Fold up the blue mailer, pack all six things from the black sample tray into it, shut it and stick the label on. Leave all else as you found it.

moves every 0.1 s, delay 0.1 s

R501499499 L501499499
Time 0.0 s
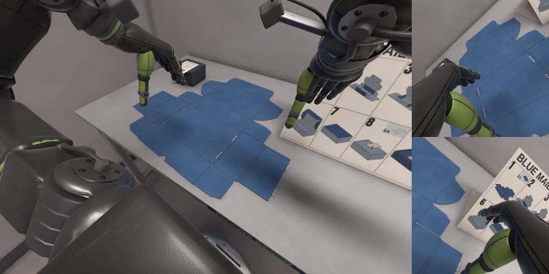C548 R550551319500600500562500579096t515488623i521606624m504606625r487607622l472604602e595517253 L474547332500600500438500421096t515512623i521394624m504394625r487393622l472396602e393537311 E538548

E491499
E468497
E435493
E402490
E376487
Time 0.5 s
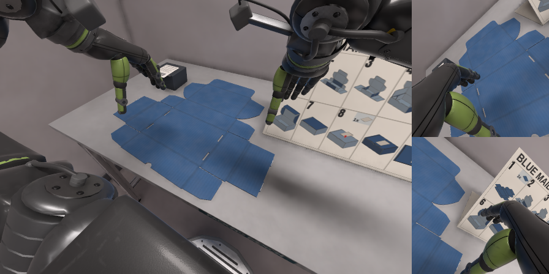C547 R535551326500600500548500588096t515488623i521606624m504606625r487607622l472604602e590518268 L457548326500600500452500412096t515512623i521394624m504394625r487393622l472396602e381537292 E528547

E363486
E364486
E378487
E406490
E442494
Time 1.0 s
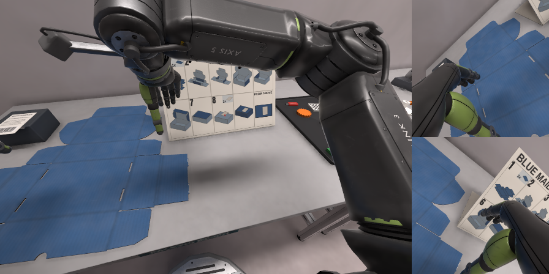C543 R466553327500600500480500598096t515488623i521606624m504606625r487607622l472604602e545519318 L406549277500600500520500402096t515512623i521394624m504394625r487393622l472396602e370539201 E488543

hold
hold
hold
hold
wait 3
E511499
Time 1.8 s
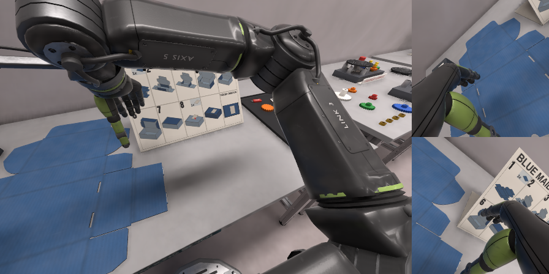C542 R452553321500600500466500594096t515488623i521606624m504606625r487607622l472604602e532519324 L401549263500600500534500406096t515512623i521394624m504394625r487393622l472396602e375539183 E480542

E534498
E564497
E594496
E621495
E641494
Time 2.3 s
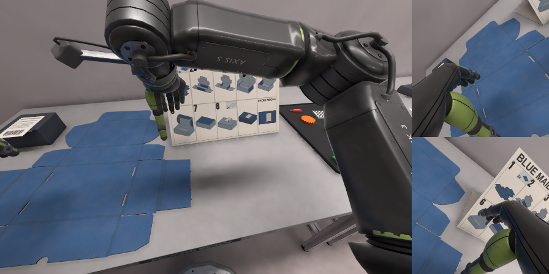C541 R480553330500600500494500600096t515488623i521606624m504606625r487607622l472604602e557519310 L414549289500600500505500400096t515512623i521394624m504394625r487393622l472396602e367539220 E497541

E655493
E659493
E656493
E644494
E625495
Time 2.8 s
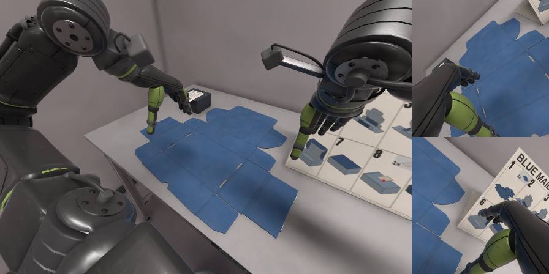C539 R560554311500600500570500571096t515488623i521606624m504606625r487607622l472604602e597520240 L485550332500600500430500429096t515512623i521394624m504394625r487393622l472396602e402540320 E545539

E598496
E566497
hold
hold
hold
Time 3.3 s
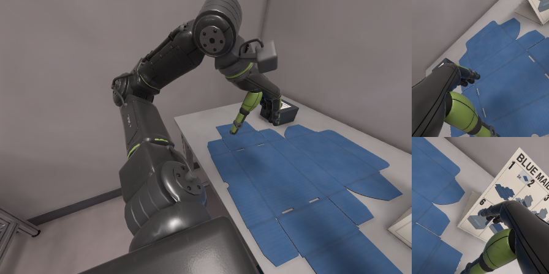C538 R588554277500600500594500535096t515488623i521606624m504606625r487607622l472604602e592521197 L529551328500600500406500465096t515512623i521394624m504394625r487393622l472396602e449540352 E569538

hold
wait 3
B499501500
B494507501
B487515502
B479522503
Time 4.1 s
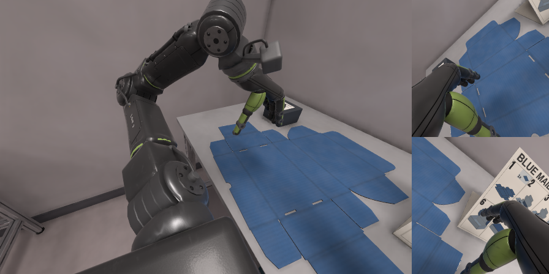C538 R588555277499600500594500534096t515488623i521606624m504606625r487607622l472604602e589521198 L530551328500600500406500466096t515512623i521394624m504394625r487393622l472396602e448541354 E570538

B472529504
B467536505
R498499500 B463541506
B459545507
B456547507
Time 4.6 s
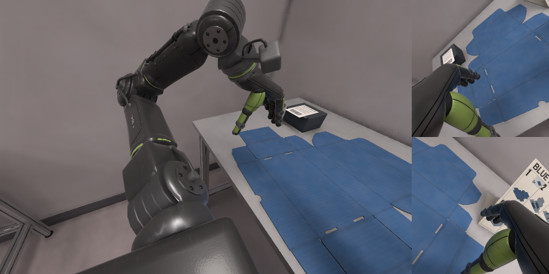C538 R588554276500600500594500534096t515488623i521606624m504606625r487607622l472604602e591520197 L530550328500600500406500466096t515512623i521394624m504394625r487393622l472396602e450541353 E570538

B455548507
B455548506
B456547506
B459544506
B462541506
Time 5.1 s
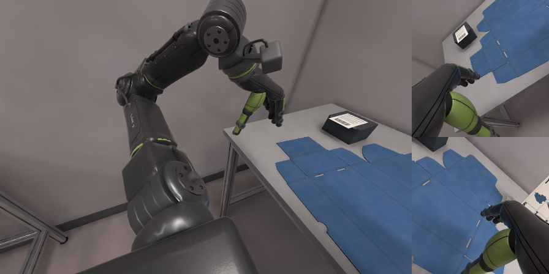C538 R588554276500600500594500534096t515488623i521606624m504606625r487607622l472604602e592521196 L530551328500600500406500466096t515512623i521394624m504394625r487393622l472396602e451540353 E570538

B467535505
B473529504
B480522503
B487515502
B494507501
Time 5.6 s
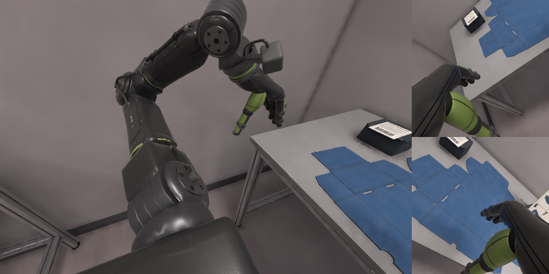C538 R589554276500600500594500534096t515488623i521606624m504606625r487607622l472604602e592521196 L531551327501600500406500466096t515512623i521394624m504394625r487393622l472396602e451540352 E570538

hold
hold
hold
hold
hold
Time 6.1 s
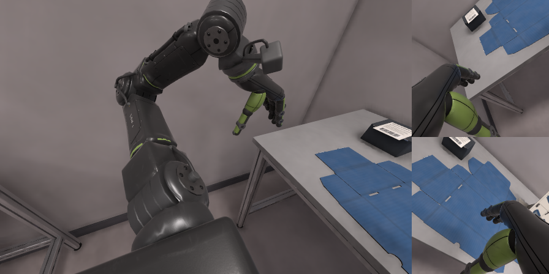C538 R588555276500600500594500534096t515488623i521606624m504606625r487607622l472604602e591521197 L530551328500600500406500466096t515512623i521394624m504394625r487393622l472396602e450540353 E570538

hold
hold
hold
R500496499 L501496499
R500490499e500491501 L500490499e501493501
